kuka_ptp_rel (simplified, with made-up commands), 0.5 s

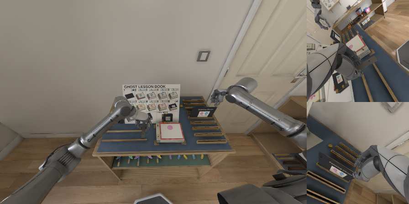R joints 6 71 -5 111 51 -67 37, 576 -556 976, 0 0 -100, 98 -18 0, 18, tips 16 34 134, 25 68 135, 6 68 135, -12 69 131. L joints 42 21 -43 106 69 -83 -32, 535 -37 884, 0 0 -100, 18 98 0, 17, tips 16 -33 134, 26 -66 135, 7 -67 135, -11 -47 60. Torso joints 758. Base. Head -12 41. Camera 137 -20 1464, 73 -15 -67, -20 -98 0

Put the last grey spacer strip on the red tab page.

R: PTP_REL {A1 0.04, A2 0.01, A3 -0.01, A4 0.06, A5 -0.02, A6 -0.07, A7 0.06}
L: PTP_REL {A1 2.29, A2 -5.58, A3 -3.37, A4 -3.07, A5 -3.56, A6 1.46, A7 3.38}
L: GRIP(2.3)
